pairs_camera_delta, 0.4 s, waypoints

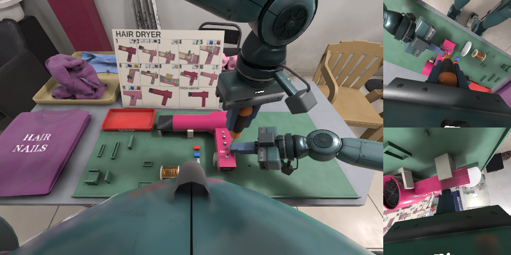R 124 63 481, -86 10 51, -27 76 -60, 0. L 104 -11 358, 0 62 79, -97 18 -14, 29. Base. Head 0 52. Camera 509, 0 -62 -78

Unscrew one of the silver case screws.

R: position x=+1 y=+2 z=+2 rotation rx=-0.3 ry=+0.3 rz=-0.3 | L: position x=+2 y=+1 z=-1 rotation rx=-0.1 ry=+33.6 rz=+43.2 grip=-29
